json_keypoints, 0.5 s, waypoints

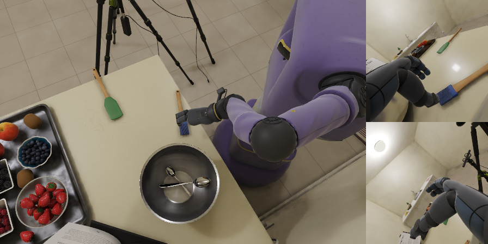R 404 -26 536, 27 96 4, 96 -27 -10, 83, tips 17 -11 104, 26 92 107, 7 92 107. L 458 325 93, 24 4 -97, -87 -43 -24, 49, tips 17 -8 105, 26 -73 107, 7 -73 107. Camera 416 696 937, 6 -39 -92, -96 -28 5
{"right": {"points": [371.5, -141.4, 531.2, 355.2, -12.2, 540.6, 453.5, -39.8, 530.8], "thumb": [16.7, -10.8, 104.2], "index": [26.3, 91.8, 106.6], "middle": [7.2, 91.8, 106.6]}, "left": {"points": [428.2, 320.2, 209.1, 427.3, 310.6, 84.6, 487.8, 340.2, 101.2], "thumb": [16.7, -7.8, 105.5], "index": [26.3, -72.8, 106.6], "middle": [7.2, -72.8, 106.6]}}

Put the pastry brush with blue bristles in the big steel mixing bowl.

{"right": {"points": [372.0, -141.6, 531.1, 355.6, -12.5, 540.4, 453.9, -40.1, 530.6]}, "left": {"points": [474.1, 315.0, 135.4, 443.3, 300.5, 15.2, 506.6, 330.4, 15.7], "thumb": [16.8, -7.6, 105.5], "index": [26.3, -72.8, 106.5], "middle": [7.2, -72.8, 106.5]}}
